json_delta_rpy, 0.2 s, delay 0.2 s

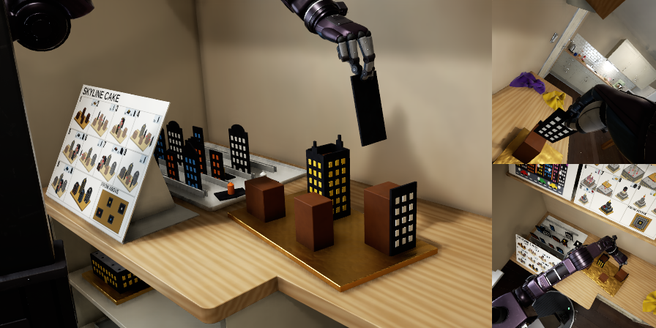R -117 -672 317, -25 -12 -96, -95 -15 26, 0, tips 13 33 105, 20 45 106, 5 46 105, -8 34 50, -18 34 45. Base. Camera -960 -145 486, 90 -32 -31, -36 -93 -8

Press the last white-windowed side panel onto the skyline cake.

{"arm": {"position": {"x": -1.5, "y": -0.3, "z": -0.3}, "rotation": {"roll": 0.1, "pitch": -0.2, "yaw": 0.0}}}
